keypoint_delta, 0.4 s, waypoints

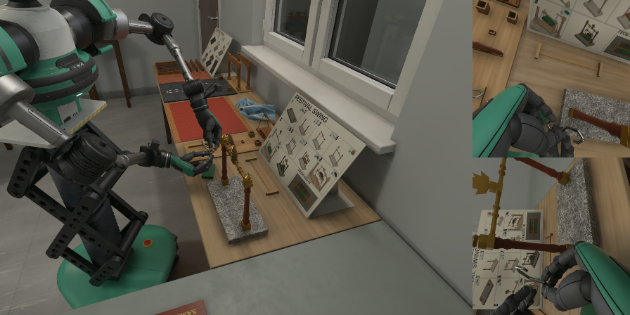R -93 589 839, 82 -10 57, 53 51 -67, 1, tips 15 37 124, 24 53 126, 7 53 125, -10 42 58, -21 41 53. L -78 558 865, 3 58 -81, -54 -67 -50, 4, tips 15 -33 125, 16 -61 125, 6 -43 74, -10 -40 66, -21 -39 59. Base. Camera 697, 1 58 82, 100 -1 0

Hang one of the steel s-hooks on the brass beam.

R496487439502527500498514502t501505499i499497499m500496498r500500500l500500500 L496481536492535526491531532t500501499i500500500m500500500r500500499l500500500 B500500500
